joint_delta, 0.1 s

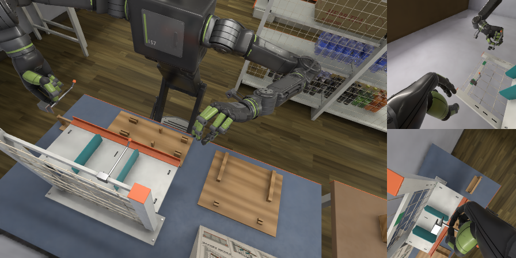R joints 107 45 -88 95 110 -81 149, 508 -113 1174, 17 84 -52, -1 -53 -85, 0, tips 18 37 106, 20 52 108, 6 45 63, -10 43 56, -22 42 51. L joints 137 103 -134 129 154 -5 -90, 459 283 1199, 83 -30 -48, -27 53 -80, 22, tips 15 -28 124, 24 -65 126, 6 -65 125, -10 -40 66, -21 -39 59. Torso joints 471. Base. Camera 734 313 1632, -55 -11 -83, -36 93 11

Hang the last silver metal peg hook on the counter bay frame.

R504448487438503508489500t500504498i500495497m500500500r500500500l500500500 L503502496500500499498501t500500500i500500500m500500500r500500500l500500500 T501 B500500500
